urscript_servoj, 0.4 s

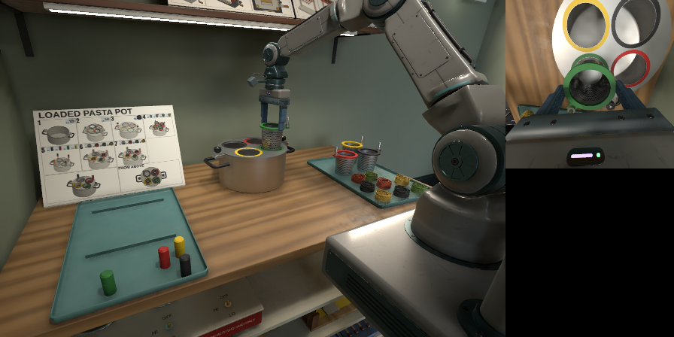R joints 11 41 28 77 -19 67 -80, 653 59 1101, -1 0 -100, 99 14 0, 86. Torso joints 615. Base. Camera -141 531 1308, 83 -42 -38, -44 -90 2
servoj([0.1959, 0.7116, 0.4828, 1.3510, -0.3316, 1.1637, -1.3974])
rq_move(56)
set_torso([0.615])
set_base([0.000, 0.000, 0.0000])

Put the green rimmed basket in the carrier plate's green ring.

servoj([0.1863, 0.7720, 0.4581, 1.4117, -0.3597, 1.0456, -1.3755])
rq_move(78)
set_base([0.000, 0.000, -0.0001])
